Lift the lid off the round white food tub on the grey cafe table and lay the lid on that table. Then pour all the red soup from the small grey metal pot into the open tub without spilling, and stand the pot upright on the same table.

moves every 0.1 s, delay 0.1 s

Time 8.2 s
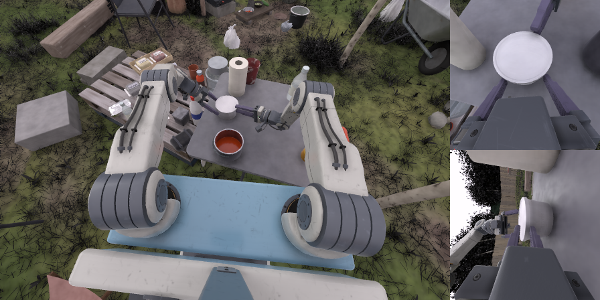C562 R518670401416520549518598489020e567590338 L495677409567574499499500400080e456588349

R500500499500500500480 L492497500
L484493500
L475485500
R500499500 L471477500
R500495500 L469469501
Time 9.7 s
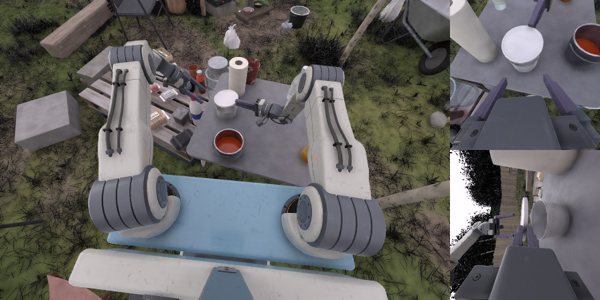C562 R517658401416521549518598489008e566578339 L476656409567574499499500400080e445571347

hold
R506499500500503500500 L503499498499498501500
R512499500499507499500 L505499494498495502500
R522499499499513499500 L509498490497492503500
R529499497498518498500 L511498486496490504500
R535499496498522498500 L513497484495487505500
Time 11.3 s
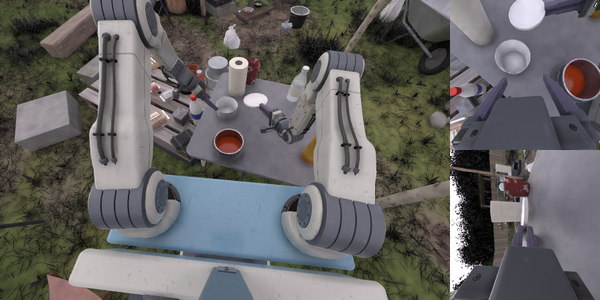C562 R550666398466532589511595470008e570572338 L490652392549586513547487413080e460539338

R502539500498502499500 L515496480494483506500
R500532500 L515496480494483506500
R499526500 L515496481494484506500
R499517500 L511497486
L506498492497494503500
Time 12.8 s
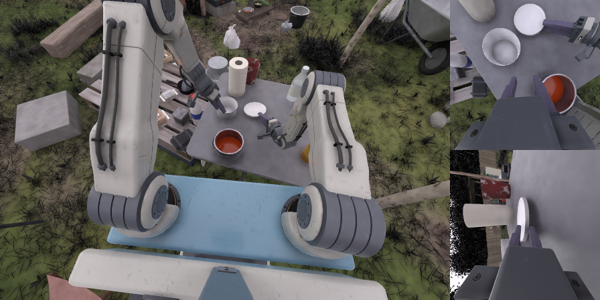C562 R550681398469542586514591461016e569581339 L500650379532594515576485436036e472529330

R503502489 L518496479494483506500
R504493486497500499500 L519497478494484506500
R505483485497500499500 L519499476494483506500
R505470487495500499500 L520501475494483506500
R506459487494500498500 L520503475494483506500
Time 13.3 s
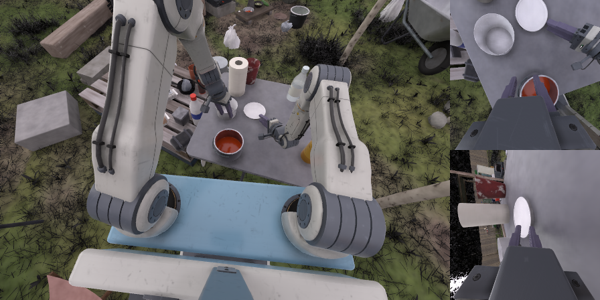C562 R552678394470547583516588456016e570575338 L507649371521597513589487456036e481525325

R509451486493500498500 L521505475493483506500
R513448483492500497500 L520506474493483507500
R519446481492500497500 L520509473493483507500
R525445479492500497500 L520512473494483507500
R531446478492500497500 L520513473494484506500
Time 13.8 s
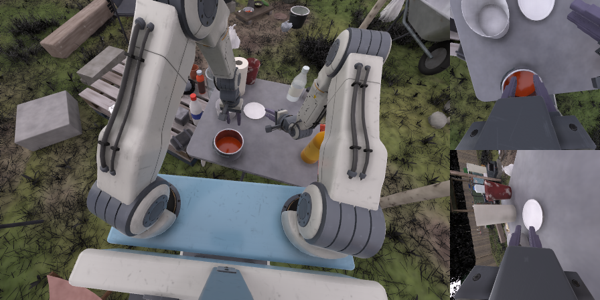C562 R557659388472556578519583447016e573550332 L515652361510599507597492477036e490526321

R533447478492500497500 L520513474494484506500
R533448479492500497500 L519512476495486505500
R531451480492500497500 L517511478495487505500
R525459483493500498500 L514509482496489504500
R519469487 L511507486497491503500
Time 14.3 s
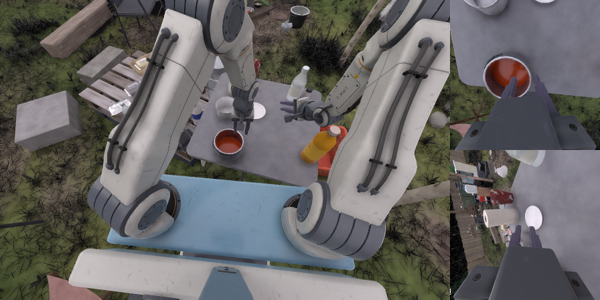C562 R569639380474565572522576439016e577527316 L522656352502600502600498496036e499530320

R511481492497500499500 L508505491
hold
hold
hold
hold
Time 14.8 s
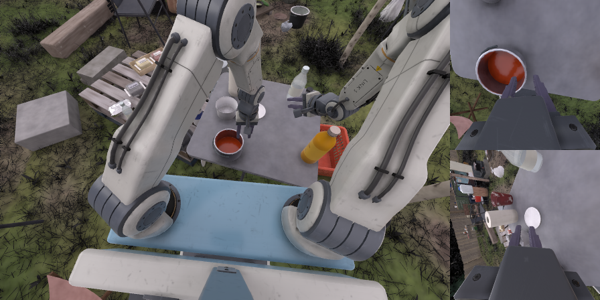C562 R572635378475567570522574437016e578523311 L524658349500600500600500500036e501531319

L501508499
L501516499
L501526498
L501532498
L500535499
L500535499
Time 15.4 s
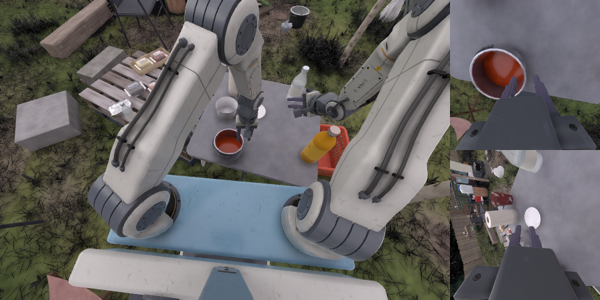C562 R572635378475567570522574437016e577522311 L524665349500600500600500500036e504537322

L500531500
L501526499
L501517499
hold
hold
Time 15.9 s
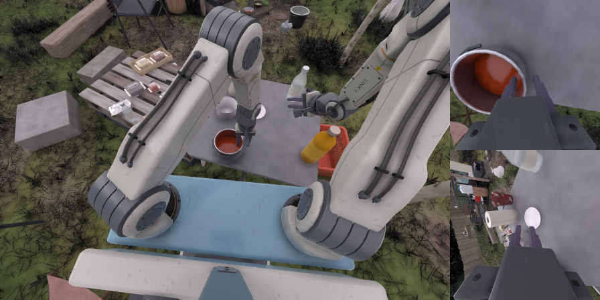C562 R572635378475567570522574437016e577522311 L525676349500600500600500500036e507545325

L500501500
hold
hold
L500500500499500500464
hold
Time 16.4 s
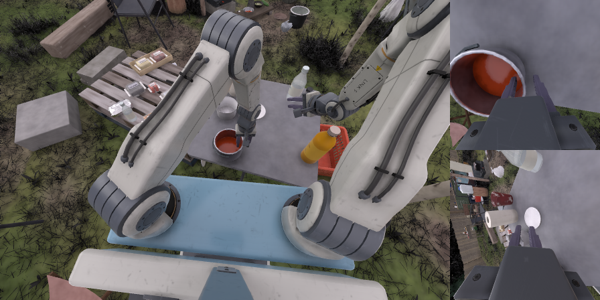C562 R572635378475567570522574437016e577523311 L525676349500600500600500500018e507545325

hold
hold
hold
hold
L499492500
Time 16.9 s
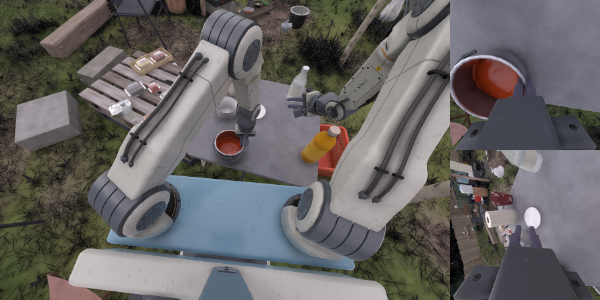C562 R572635378475567570522574437016e577522311 L525676349501600500600499500004e506545326

L499484501
L499474501
L500469500
L500468499
L500473499
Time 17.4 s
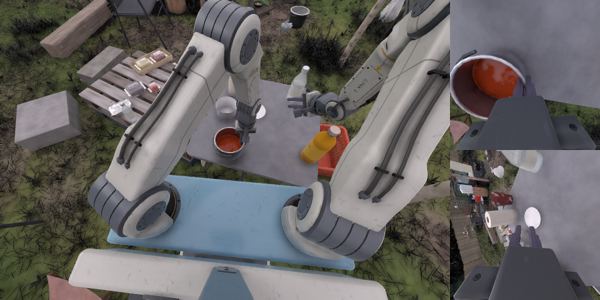C562 R572635378475567570522574437016e577522311 L525668349501600500600499501004e504539323

L499481499
hold
hold
hold
L500498500
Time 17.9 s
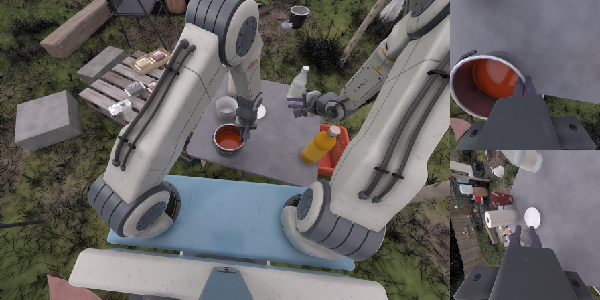C562 R572635378475567570522574437016e577522311 L524664348501600499600499500004e503535321

hold
L501498501
L503495507
L506490515500502499500
L510484526500503497500
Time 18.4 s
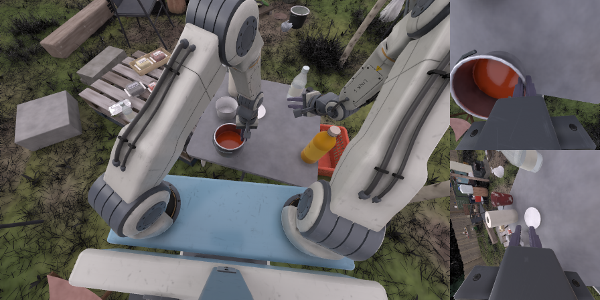C562 R572635378475567570522574437016e577522311 L525663350501600499600499500004e503535322

L514479535499504494500
L517476544499505492500
L520474550499506490500
L521474554499506488500
L522474556499506487500
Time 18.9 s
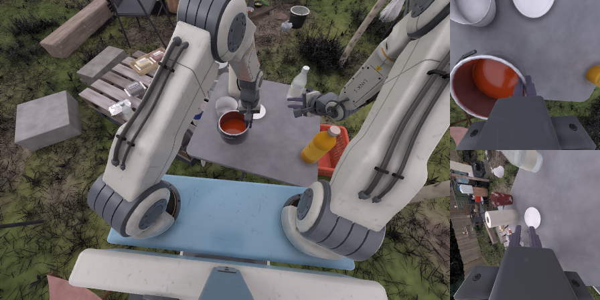C562 R572635378475567570522574437016e577522311 L532655366512599498599487494004e498537326

L522476558499506485500
L522478558499506483500
L523481557499505482500
L523483554499505482500
L521485549499504483500
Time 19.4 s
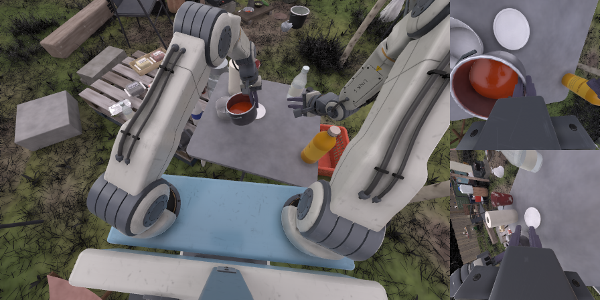C562 R572635378475567570522574437016e577522311 L541647388534594493593465487004e493548335

L518488542499504484500
L513491533499503487500
L509493525499502489500
L504493516499501489500
L499492510499500488500
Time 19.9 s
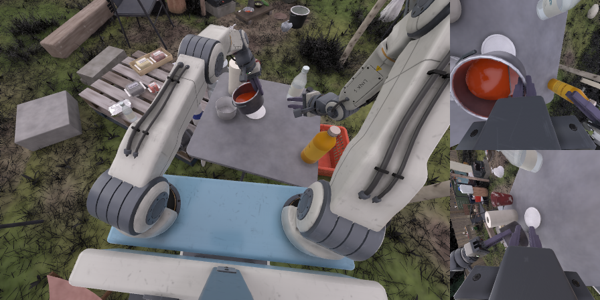C562 R572635378475567570522574437016e577522311 L546644401550586490584449484004e489565342

L496493506498499486500
L493494505497499485500
L493495505497497486500
L493495506498496487500
L494494506498495488500
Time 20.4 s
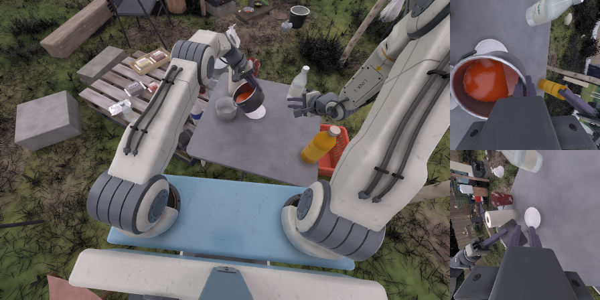C562 R572635378475567570522574437016e577522311 L544642403568573489572431489004e483567345

L494494507499495489500
L493495508498495489500
L492495508499495489500
L492495508499495489500
L492494507499495490500
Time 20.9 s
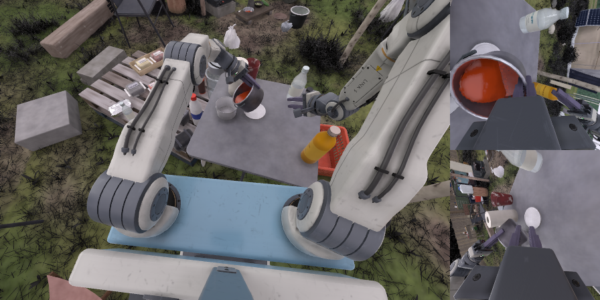C562 R572635378475567570522574437016e577522311 L542641406578562492562422494004e478568346

L492493507499495490500
L492493507499495490500
L491493507499495490500
L490494506499495490500
L489494505500495490500
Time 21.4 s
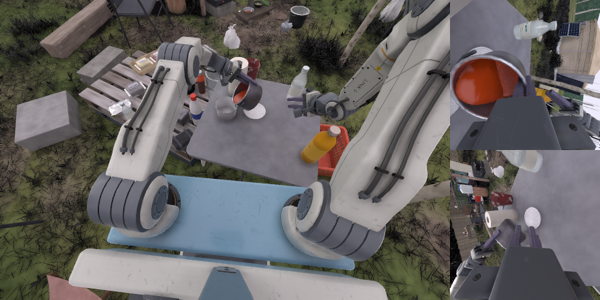C562 R572635378475567570522574437016e577522311 L539638408586551497551414499004e474570347

L488494505500495490500
L489494504500495490500
L489494504500495490500
L488495504500495490500
L488495504500495489500
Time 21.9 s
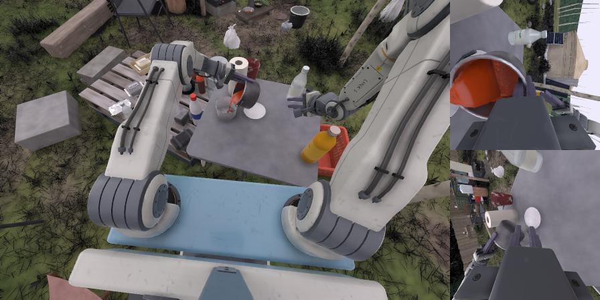C562 R572635378475567570522574437016e577522311 L535636410592538503538408501004e469570348

L487495504500495489500
L487495503501495489500
L487495503501495490500
L487496503501495490500
L486497503501496490500
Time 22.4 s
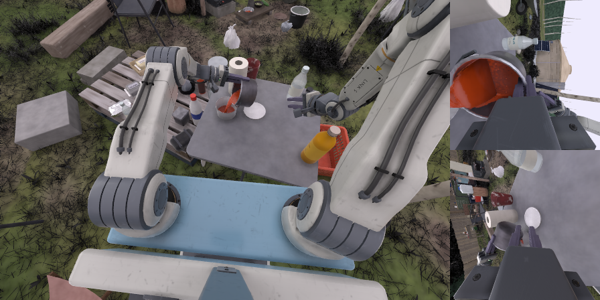C562 R572635378475567570522574437016e577522311 L530635412596525510525403503004e465572349

L486498502501496490500
L486498501501496489500
L486497501502495489500
L487497501502495489500
L487495500502495490500
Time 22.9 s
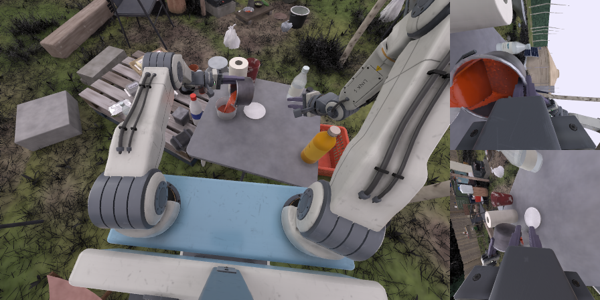C562 R572635378475567570522574437016e577523311 L525634412598511516511401502004e462577349

L486495500502495490500
L485495500502495490500
L485495500502495489500
L485495500502495488500
L484495499503495488500
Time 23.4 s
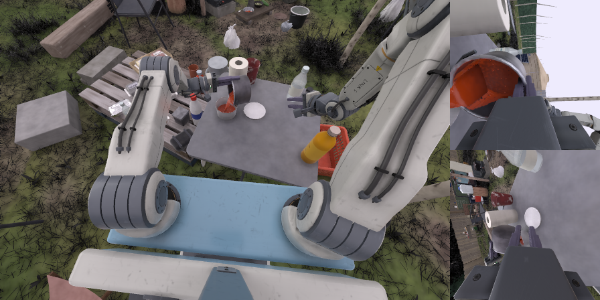C562 R572635378475567570522574437016e577522311 L519633413597497523497400499004e458580349

L483496498503494487500
L481497497504493486500
L480497496504493485500
L480498495505494485500
L481498495505496485500
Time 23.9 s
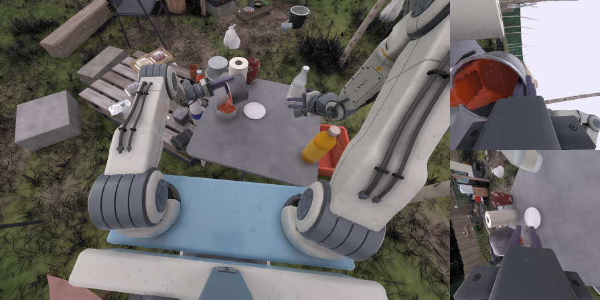C562 R572635378475567570522574437016e577523311 L512632411593479530480402493004e456586349

L482498495505497485500
L484499495504499486500
L489499495503499490500
hold
hold
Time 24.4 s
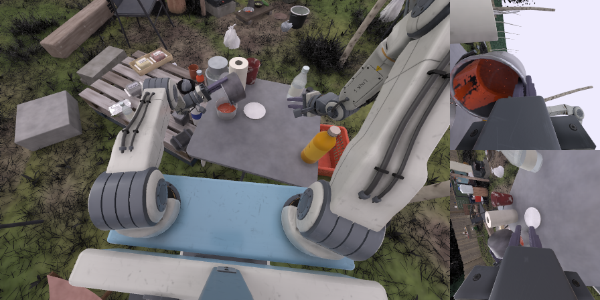C562 R572635378475567570522574437016e577522311 L507631410588463531465407488003e454595347

L499499500
hold
hold
hold
hold
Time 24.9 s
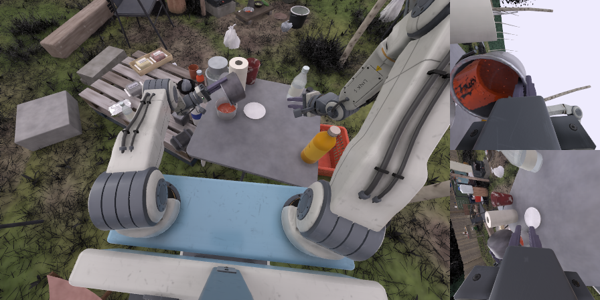C562 R572635378475567570522574437016e577522311 L507631410587463531465407488003e454595347

hold
hold
hold
hold
hold
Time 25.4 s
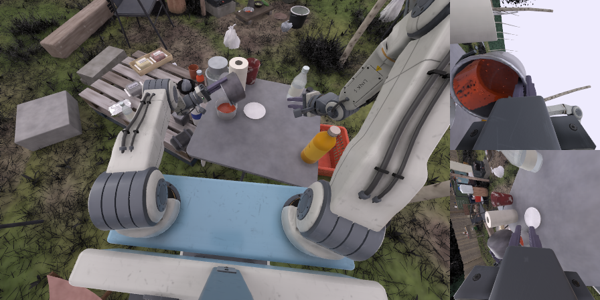C562 R572635378475567570522574437016e577522311 L507631410587463531465407488003e454595347

hold
hold
hold
hold
hold
